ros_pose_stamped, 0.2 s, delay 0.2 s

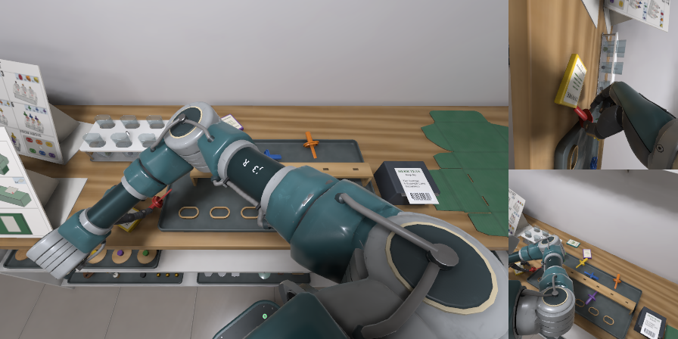R 513 50 925, 4 -73 -68, 100 6 0, 17, tips 15 24 125, 15 69 126, 6 44 74, -10 40 66, -21 39 59. Base. Head -34 54. Camera 114 -42 1482, 48 -33 -82, -57 -82 0
pose: {position: {x: 0.5132, y: 0.0500, z: 0.9254}, orientation: {x: 0.629, y: 0.668, z: -0.274, w: 0.289}}
gripper: {position: 0.0170}
thumb: {thumb_x: 0.0150, thumb_y: 0.0245, thumb_z: 0.1245}
index: {index_x: 0.0154, index_y: 0.0690, index_z: 0.1256}
middle: {middle_x: 0.0061, middle_y: 0.0439, middle_z: 0.0745}
ring: {ring_x: -0.0100, ring_y: 0.0399, ring_z: 0.0660}
little: {little_x: -0.0213, little_y: 0.0387, little_z: 0.0593}
base: {forward: 0.0000, left: 0.0000, turn_left: 0.000}
head: {pan: -0.601, tilt: 0.950}

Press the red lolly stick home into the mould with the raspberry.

pose: {position: {x: 0.5140, y: 0.0424, z: 0.9129}, orientation: {x: 0.627, y: 0.667, z: -0.275, w: 0.293}}
gripper: {position: 0.0168}
thumb: {thumb_x: 0.0151, thumb_y: 0.0247, thumb_z: 0.1245}
index: {index_x: 0.0153, index_y: 0.0692, index_z: 0.1256}
middle: {middle_x: 0.0059, middle_y: 0.0434, middle_z: 0.0740}
ring: {ring_x: -0.0100, ring_y: 0.0399, ring_z: 0.0661}
little: {little_x: -0.0208, little_y: 0.0390, little_z: 0.0588}
